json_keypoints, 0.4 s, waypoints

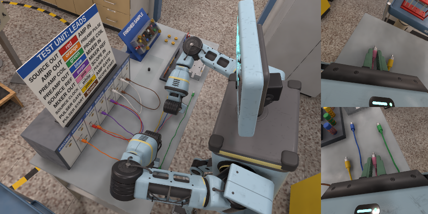R 331 -249 876, -9 -71 -69, -99 13 0, 13. L 339 248 876, -14 71 -69, 98 20 0, 13. Base. Camera 256 506 1895, 14 -55 -82, -92 -38 10
{"right": {"points": [342.4, -163.7, 958.9, 347.3, -251.4, 875.5, 314.8, -247.1, 875.5]}, "left": {"points": [356.5, 163.3, 958.7, 355.2, 251.3, 875.5, 323.1, 244.7, 875.5]}, "base": [0.0, 0.0, 0.000]}

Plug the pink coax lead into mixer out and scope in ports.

{"right": {"points": [351.2, -174.5, 1039.7, 386.9, -253.3, 956.0, 367.9, -259.5, 956.1]}, "left": {"points": [362.6, 125.3, 1037.8, 394.8, 205.8, 954.2, 375.5, 211.0, 954.2]}}
